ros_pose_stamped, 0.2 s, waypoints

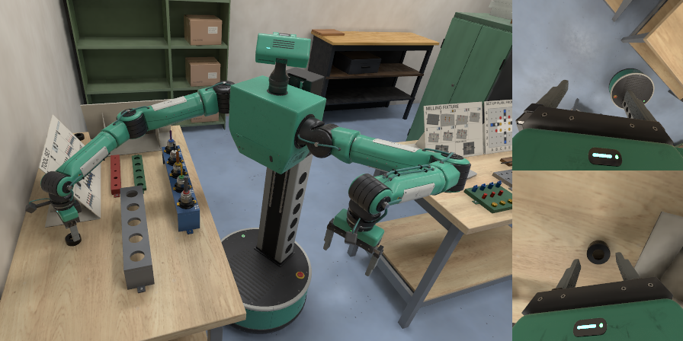R 785 -294 52, -1 0 -100, -13 -99 0, 68. L 437 549 306, 0 0 -100, 0 -100 0, 110. Base. Camera 1088 713 960, -66 -50 -56, -64 76 9
right_pose: {position: {x: 0.7849, y: -0.2937, z: 0.0517}, orientation: {x: -0.998, y: 0.067, z: 0.004, w: 0.001}}
right_gripper: {position: 0.0684}
left_pose: {position: {x: 0.4371, y: 0.5485, z: 0.3056}, orientation: {x: 1.000, y: 0.000, z: -0.001, w: 0.001}}
left_gripper: {position: 0.1100}
base: {forward: 0.0000, left: 0.0000, turn_left: 0.000}

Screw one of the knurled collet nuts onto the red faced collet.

right_pose: {position: {x: 0.7852, y: -0.2944, z: 0.0498}, orientation: {x: -0.998, y: 0.067, z: 0.004, w: 0.001}}
left_pose: {position: {x: 0.4370, y: 0.5483, z: 0.3056}, orientation: {x: 1.000, y: 0.000, z: 0.000, w: 0.000}}
